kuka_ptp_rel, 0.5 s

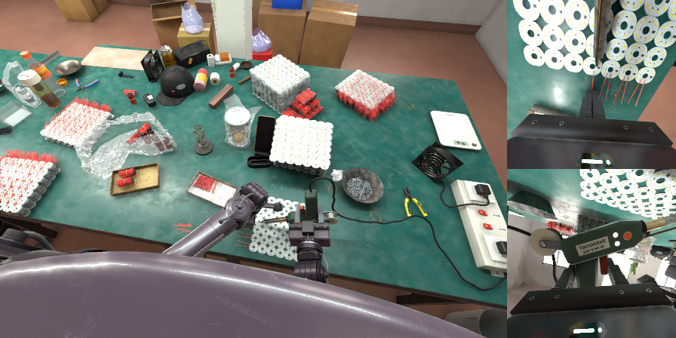R joints 2 29 -78 89 68 -12 12, 427 -100 893, 97 4 -23, -11 95 -30, 54. L joints 1 7 -34 81 6 -83 123, 391 104 771, -1 16 -99, -100 -8 -1, 0. Torso joints 870. Base. Head 12 58. Camera 121 14 1567, 52 11 -85, 21 -98 0

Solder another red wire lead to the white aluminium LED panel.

R: GRIP(44.7)
L: PTP_REL {A1 -0.39, A2 0.32, A3 0.53, A4 0.74, A5 -0.12, A6 -0.23, A7 -0.36}
L: GRIP(0.0)
